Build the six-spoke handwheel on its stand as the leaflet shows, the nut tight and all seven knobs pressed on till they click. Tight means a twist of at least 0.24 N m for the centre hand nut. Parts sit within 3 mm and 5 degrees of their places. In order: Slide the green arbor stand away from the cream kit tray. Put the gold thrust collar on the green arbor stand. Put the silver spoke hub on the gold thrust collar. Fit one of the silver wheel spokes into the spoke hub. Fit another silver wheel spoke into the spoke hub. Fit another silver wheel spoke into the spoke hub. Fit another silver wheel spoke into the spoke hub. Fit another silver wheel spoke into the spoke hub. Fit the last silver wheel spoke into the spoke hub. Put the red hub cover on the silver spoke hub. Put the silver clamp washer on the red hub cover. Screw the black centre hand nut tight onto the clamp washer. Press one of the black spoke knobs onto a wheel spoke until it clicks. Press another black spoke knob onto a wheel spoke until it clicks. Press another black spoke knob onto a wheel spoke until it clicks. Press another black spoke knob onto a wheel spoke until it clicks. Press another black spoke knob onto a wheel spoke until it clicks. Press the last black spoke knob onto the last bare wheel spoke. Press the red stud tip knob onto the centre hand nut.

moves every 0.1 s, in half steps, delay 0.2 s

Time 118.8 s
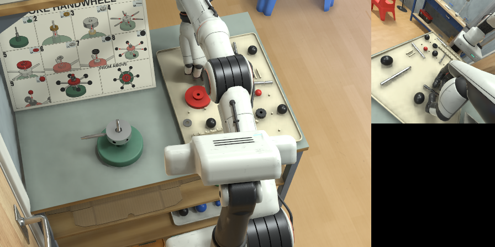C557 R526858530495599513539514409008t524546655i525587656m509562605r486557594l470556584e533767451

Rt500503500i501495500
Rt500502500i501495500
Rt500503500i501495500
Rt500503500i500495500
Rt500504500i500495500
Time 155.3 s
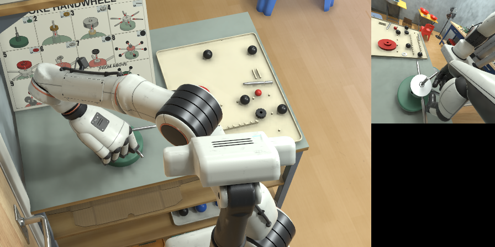C557 R462840449497599510590507457008t524546655i525588657m509562601r486556588l470555582e510729400

Rr500501502
R502496499r500501502
R505476492
R509442481501500502500r499501502
R532422488501506502500
R566424514500514500500
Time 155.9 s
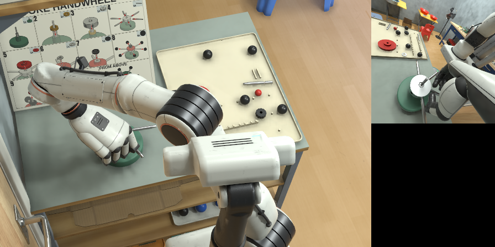C557 R462838449497599510590507457008t524546655i525588657m509562605r486556592l469555584e510728399

R592444546496522498500
R602468563494530494500
R605488573491534489500
R607500579488534488500
R606508582488536488500
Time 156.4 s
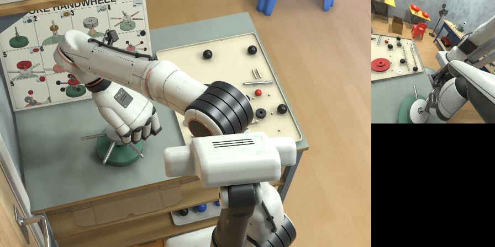C557 R480821456498600510583507444008t524546655i525588657m509562605r486557594l469555585e523722397

R608516581489536490500
R607520579489536493500
R605522580489536493500
R605526580492536495500
R606530577494534497500
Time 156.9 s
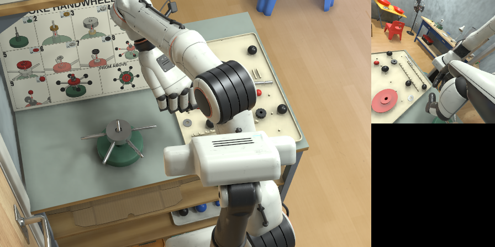C557 R509824477507600497560493420008t524546655i525588657m509562605r486557594l469555585e527729416

R605532575497532499500
R602536575500532500500
R600540571503532501500
R599544570504530502500
R590546563505524501500
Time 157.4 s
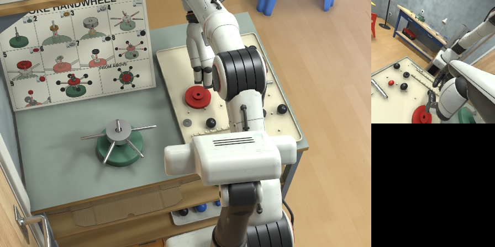C557 R536832498505599487531486406008t524546655i525588657m509562605r486557594l469555585e538745438

R575550553505520501500
R556548539504514500500
R532544523
R513536511504500500500
R506530506
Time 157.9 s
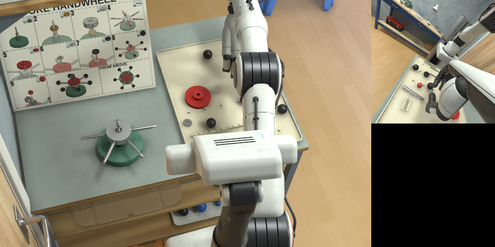C557 R557845514501599488509488401008t524546655i525588657m509562605r486557594l469555585e550764452

R504520502
R502508499
hold
hold
hold
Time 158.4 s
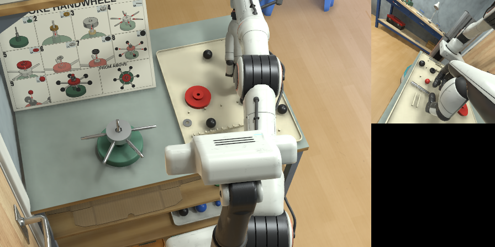C557 R559852515501599489509489401008t524546655i525588657m509562605r486557594l469555585e551768454

hold
hold
hold
R498498497
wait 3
R497516499
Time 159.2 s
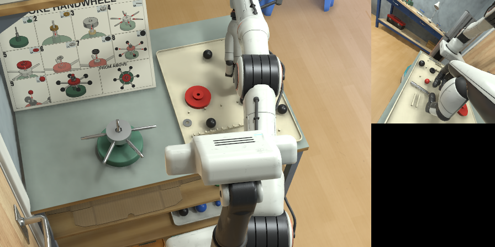C557 R559852515501599490509490401008t524546655i525588657m509562605r486557594l469555585e551767453

R496530500
R498530501
R500518500
R501508497
hold
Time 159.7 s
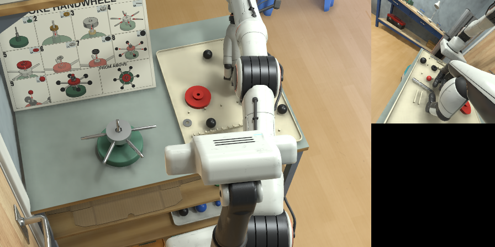C557 R558857516501599489509489401008t524546655i525588657m509562605r486557594l469555585e550770455

hold
Rt501504501i501494500
hold
Rt500504500i500494499
Rt500503500i500494500
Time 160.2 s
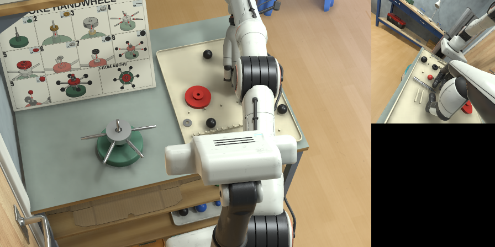C557 R558858516501599490509490401005t524547655i526585657m509562605r486557594l469555585e550771455

Rt500503500
Rt500503500i501495500
Rt500504500i500501500
Rt500500499i500499499
Rt500501499i500496498m500500499r500500498l501500499
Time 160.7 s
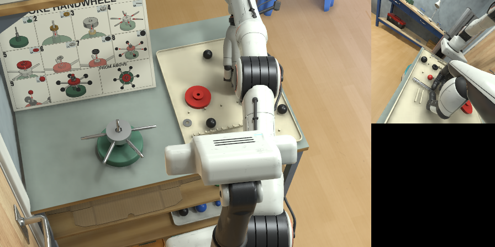C557 R558858516501599490509490401000t524551655i526578657m509562605r486557594l469555585e550771455

Rt501502499i501494498m500499495r500500496l501501496
Ri501496498r500500496
Rt501504499i501496499m500500495r500500496l501501496
Rm500500495r500500496l501501497
R502498499r500501496l501501497
